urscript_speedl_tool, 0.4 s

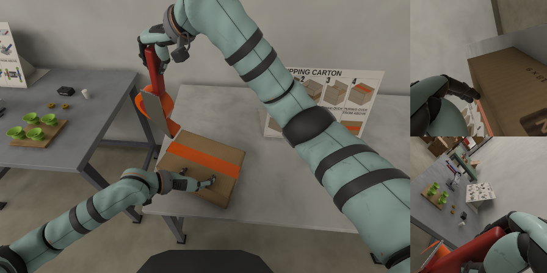R -121 215 399, -19 96 22, -88 -27 39, 16, tips 13 23 104, 18 52 105, 4 53 105. L -22 506 266, 36 56 75, -92 6 39, 80, tips 11 6 102, 18 -83 106, 3 -90 105. Base. Head 0 45. Camera 620, 0 77 64, 100 0 0

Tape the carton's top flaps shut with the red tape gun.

speedl(in_tool([0.077, 0.082, 0.091, 0.00, 0.00, 0.00]), a=5) # right
rq_move(252) # right
set_thumb([0.000, 0.000, 0.000]) # right
set_index([0.000, 0.000, 0.000]) # right
set_middle([0.000, 0.000, 0.000]) # right
speedl(in_tool([0.000, 0.001, 0.000, 0.00, 0.00, 0.00]), a=5) # left
rq_move(49) # left
set_thumb([0.000, 0.000, 0.000]) # left
set_index([0.000, 0.000, 0.000]) # left
set_middle([0.000, 0.000, 0.000]) # left
set_base([0.000, 0.000, 0.000])
set_head([0.00, 0.00])
